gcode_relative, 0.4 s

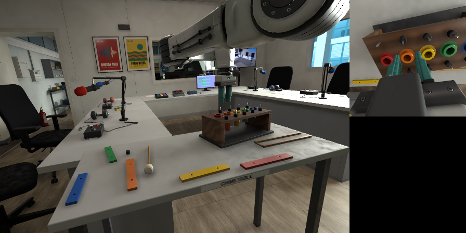R 730 -368 192, 0 0 -100, -22 -98 0, 32. Base. Camera 218 346 340, 77 -59 -25, -62 -78 -6

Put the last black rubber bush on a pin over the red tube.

G91 G1 X34.8 Y92.7 Z-9.9
